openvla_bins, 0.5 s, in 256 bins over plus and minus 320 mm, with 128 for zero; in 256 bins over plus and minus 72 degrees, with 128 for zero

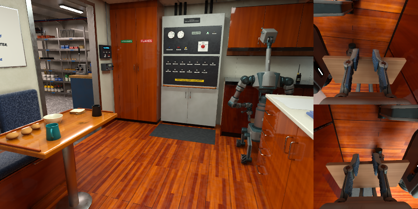R 1454 226 2669, -10 95 28, -24 25 -94, 30. L 1311 218 2701, 11 97 24, 24 -26 94, 30. Base. Camera 1270, 0 -97 -25

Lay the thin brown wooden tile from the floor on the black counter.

128 109 123 128 128 128 80 128 109 123 128 128 128 81 128 128 128
